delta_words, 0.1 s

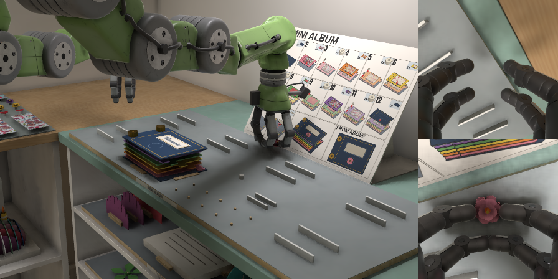R 145 451 1287, 0 100 0, 34 0 -94, 21, tips 19 -19 131, 18 18 131, -18 6 130, -18 -6 130. L -223 390 1509, 0 100 0, -2 0 100, 31, tips 18 23 147, 18 -23 146, -18 -23 146, -18 23 146. Base. Camera 1277, 0 32 95, 100 -1 0

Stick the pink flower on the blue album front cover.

R up 22 close 15t500513493i500480489m500483488r500517489 L right 0 open 1i500499499m500500500r500500500 B500500500
